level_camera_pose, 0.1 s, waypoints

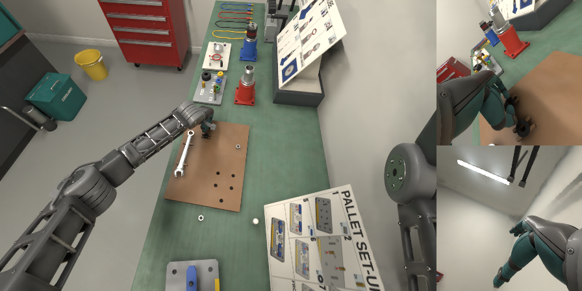R 199 -94 359, -13 37 92, 5 -92 38, 96, tips 15 -12 123, 21 106 124, 4 106 125, -13 107 122. L -46 679 489, 0 100 0, -32 0 -95, 9, tips 18 -29 107, 18 -63 108, 6 -44 68, -10 -40 60. Base. Head 6 60. Camera 1598, 0 87 50, 100 0 0
R550476340487537592505408538096t500500500i500500500m500500500r500500500 L488670372500600500468500405009t500500500i500500500m500500500r500500500 B500500500 E500500

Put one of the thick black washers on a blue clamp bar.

L489669372500600500468500405000t500498498i500504498m500500498r500499498 B500501500
